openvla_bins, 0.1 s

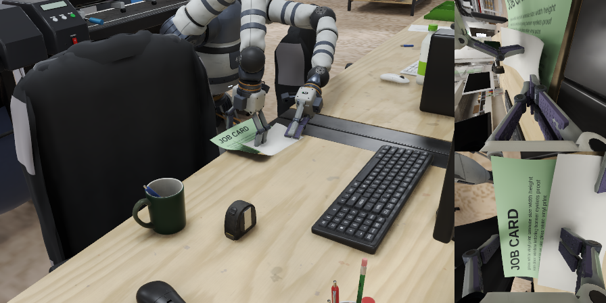R 51 -50 1334, -7 84 54, 75 40 -52, 104. L 191 -55 1331, -42 78 -47, 25 60 76, 0. Camera 594, -4 -88 -46

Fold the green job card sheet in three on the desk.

132 127 124 131 127 130 140 128 128 128 128 128 128 0
